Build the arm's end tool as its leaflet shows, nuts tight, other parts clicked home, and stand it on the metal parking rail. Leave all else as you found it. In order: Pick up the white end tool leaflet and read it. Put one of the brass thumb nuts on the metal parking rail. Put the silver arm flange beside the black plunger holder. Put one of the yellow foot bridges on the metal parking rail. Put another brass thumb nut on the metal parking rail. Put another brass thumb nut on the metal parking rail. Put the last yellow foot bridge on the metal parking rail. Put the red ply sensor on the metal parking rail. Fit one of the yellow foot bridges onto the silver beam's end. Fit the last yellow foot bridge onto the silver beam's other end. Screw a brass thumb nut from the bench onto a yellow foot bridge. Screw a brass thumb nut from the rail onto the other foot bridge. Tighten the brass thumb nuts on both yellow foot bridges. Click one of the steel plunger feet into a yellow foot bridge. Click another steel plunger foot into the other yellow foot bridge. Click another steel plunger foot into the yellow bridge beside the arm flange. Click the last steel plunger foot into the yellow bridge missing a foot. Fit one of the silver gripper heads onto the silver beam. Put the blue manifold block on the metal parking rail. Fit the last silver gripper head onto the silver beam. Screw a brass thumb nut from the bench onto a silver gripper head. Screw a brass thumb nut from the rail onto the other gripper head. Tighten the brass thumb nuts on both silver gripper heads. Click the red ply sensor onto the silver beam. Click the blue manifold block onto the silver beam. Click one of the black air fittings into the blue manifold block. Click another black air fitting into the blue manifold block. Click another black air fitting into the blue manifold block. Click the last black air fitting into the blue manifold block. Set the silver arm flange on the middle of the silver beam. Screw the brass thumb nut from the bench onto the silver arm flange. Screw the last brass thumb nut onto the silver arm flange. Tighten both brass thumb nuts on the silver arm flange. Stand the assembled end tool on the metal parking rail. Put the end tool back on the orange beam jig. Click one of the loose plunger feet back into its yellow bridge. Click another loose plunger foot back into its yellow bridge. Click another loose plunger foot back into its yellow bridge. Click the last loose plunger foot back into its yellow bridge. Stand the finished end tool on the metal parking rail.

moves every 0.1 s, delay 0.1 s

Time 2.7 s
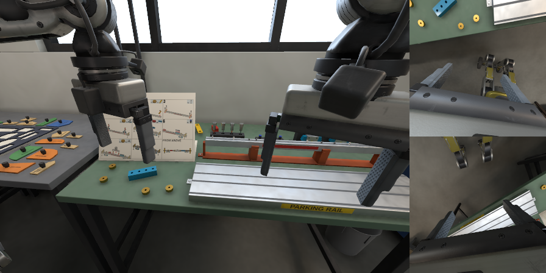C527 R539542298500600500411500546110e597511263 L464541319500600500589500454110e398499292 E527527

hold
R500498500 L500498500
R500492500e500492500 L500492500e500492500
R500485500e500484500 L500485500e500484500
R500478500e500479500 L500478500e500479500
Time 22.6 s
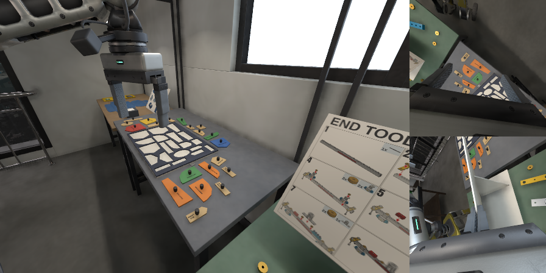C527 R605539311435571525572549549003e620515229 L467533336500600499411500546110e407501305 E527527

B500500444
R500500499 B500500439
L500500500 B500500434
B500500430
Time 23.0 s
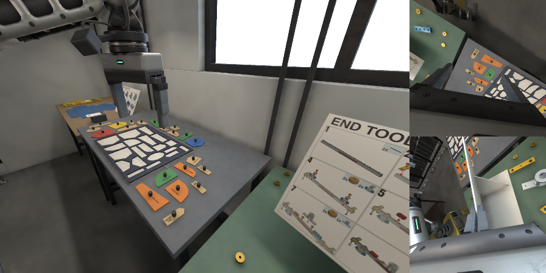C527 R605539310435571525572549549003e620515229 L467533336500600499411500546110e407501305 E527527

R500499499 L501500500 B500500427
B500500424
B500500421
B500500419
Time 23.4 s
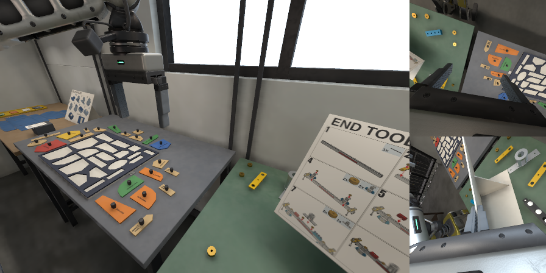C527 R605539310435571525572549549003e621515229 L467533336500600499411500546110e407501305 E527527

B500500417
B500500415
B500500414
B500500414
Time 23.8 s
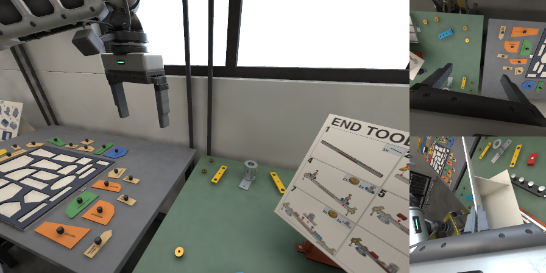C527 R605539310435571525572549549003e621515225 L467533336500600499411500546110e410501308 E527527

B500500413
B500500413
B500500414
B500500416
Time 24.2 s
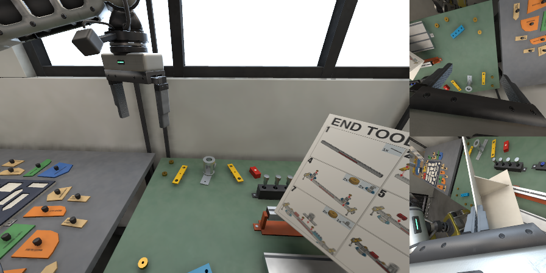C527 R605539310435571525572549549003e621515229 L467533336500600499411500546110e407501305 E527527

B500500417
B500500419
B500500421
B500500424
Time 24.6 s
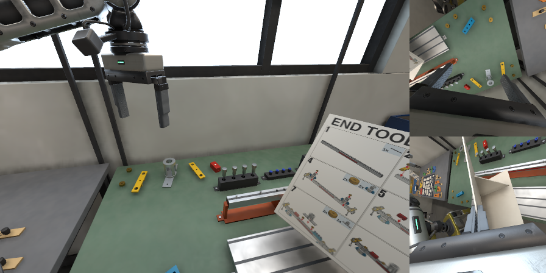C527 R605539310435571525572549549003e621515229 L467533336500600499411500546110e407501305 E527527

B500500428
B500500432
B500500435
B500500439
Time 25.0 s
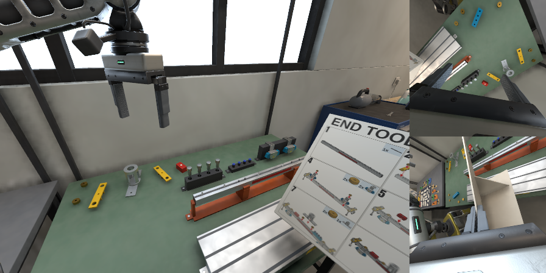C527 R605539310435571525572549549003e620515229 L467533336500600499411500546110e407501305 E527527

B500500444
L499500500 B500500449
B500500454
R499499500 B500500460
